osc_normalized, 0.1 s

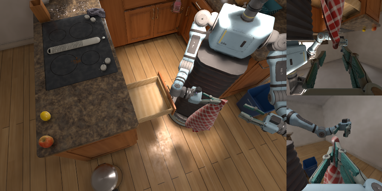R 421 42 1173, -19 98 -5, 98 19 -5, 4. L 429 187 1204, -17 -97 -17, 98 -17 0, 50. Camera 923 -159 1970, -39 -20 -90, -45 89 0

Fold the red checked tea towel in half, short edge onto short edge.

[0.000, 0.000, 0.000, 0.000, 0.000, 0.000, 0.91, -0.005, -0.006, -0.001, 0.009, 0.090, 0.021, 0.50]
